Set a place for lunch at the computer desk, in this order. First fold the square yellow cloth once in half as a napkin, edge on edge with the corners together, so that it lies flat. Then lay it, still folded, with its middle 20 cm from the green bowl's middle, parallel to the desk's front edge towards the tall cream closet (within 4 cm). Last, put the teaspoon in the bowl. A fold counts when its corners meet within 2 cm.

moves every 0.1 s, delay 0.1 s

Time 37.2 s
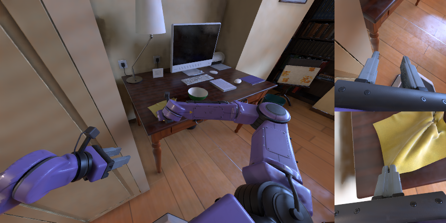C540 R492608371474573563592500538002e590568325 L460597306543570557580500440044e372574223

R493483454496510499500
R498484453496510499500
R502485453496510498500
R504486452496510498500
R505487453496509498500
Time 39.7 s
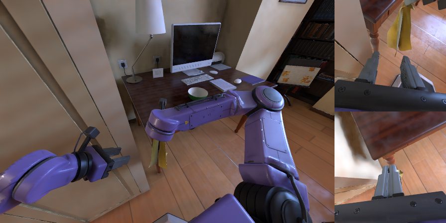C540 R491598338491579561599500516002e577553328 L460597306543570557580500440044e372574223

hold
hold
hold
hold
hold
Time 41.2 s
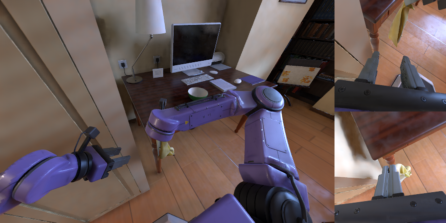C540 R491598338491579561599500516002e577553328 L460597306543570557580500440044e372574223

hold
hold
hold
hold
hold
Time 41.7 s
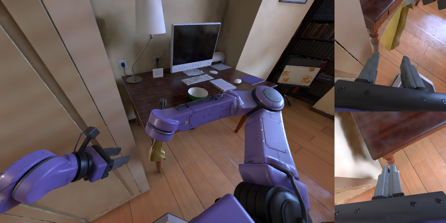C540 R491598338491579561599500516002e577553328 L460597306543570557580500440044e372574223

hold
hold
hold
hold
hold
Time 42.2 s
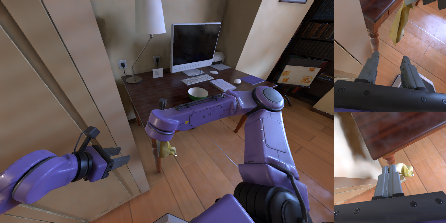C540 R491598338491579561599500516002e577553328 L460597306543570557580500440044e372574223

hold
hold
hold
hold
hold
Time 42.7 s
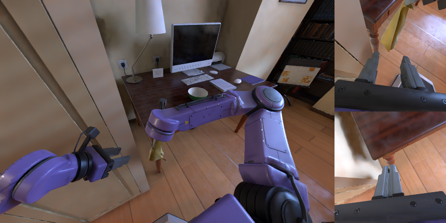C540 R491598338491579561599500516002e577553328 L460597306543570557580500440044e372574223

hold
hold
hold
hold
hold
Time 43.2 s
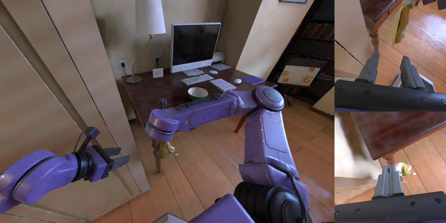C540 R491598338491579561599500516002e577553328 L460597306543570557580500440044e372574223

hold
hold
hold
hold
hold
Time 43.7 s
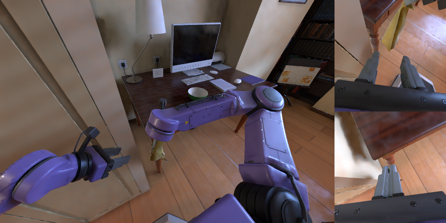C540 R491598338491579561599500516002e577553328 L460597306543570557580500440044e372574223

hold
hold
hold
hold
hold
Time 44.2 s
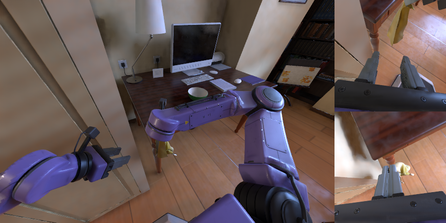C540 R491598338491579561599500516002e577553328 L460597306543570557580500440044e372574223

hold
hold
hold
hold
hold
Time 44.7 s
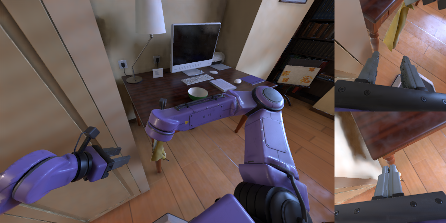C540 R491598338491579561599500516002e577553328 L460597306543570557580500440044e372574223

hold
hold
hold
hold
hold
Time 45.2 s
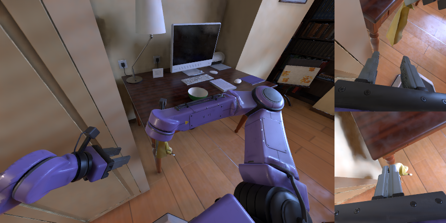C540 R491598338491579561599500516002e577553328 L460597306543570557580500440044e372574223

hold
hold
hold
hold
hold
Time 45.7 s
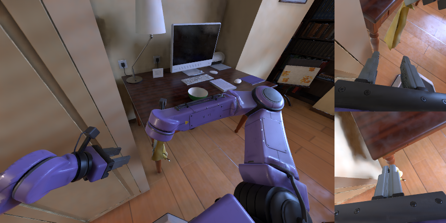C540 R491598338491579561599500516002e577553328 L460597306543570557580500440044e372574223

hold
hold
hold
hold
hold
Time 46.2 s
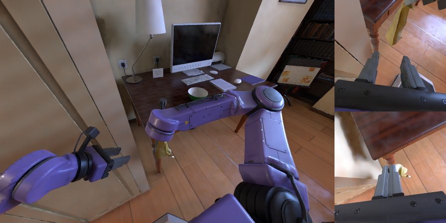C540 R491598338491579561599500516002e577553328 L460597306543570557580500440044e372574223

hold
hold
hold
hold
hold
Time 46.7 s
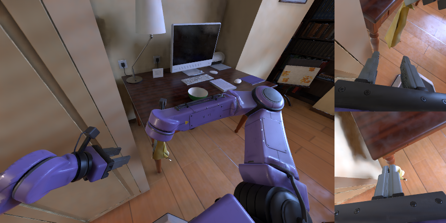C540 R491598338491579561599500516002e577553328 L460597306543570557580500440044e372574223

hold
hold
hold
hold
hold
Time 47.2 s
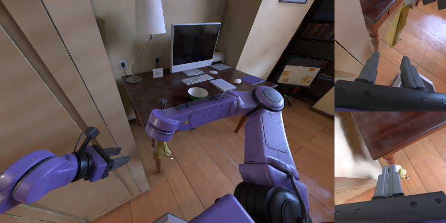C540 R491598338491579561599500516002e577553328 L460597306543570557580500440044e372574223

hold
hold
hold
hold
hold
